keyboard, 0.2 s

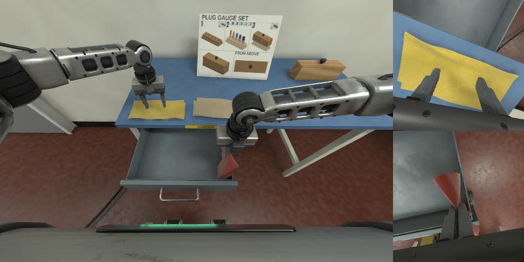R 115 422 213, 0 100 0, 100 0 -1, 4. L -179 398 427, 0 100 -2, -99 -1 -13, 64. Base. Head 0 54. Camera 1322, 0 81 58, 100 0 0

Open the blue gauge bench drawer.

R> f19 z2 L> a5 f2 w22 e5
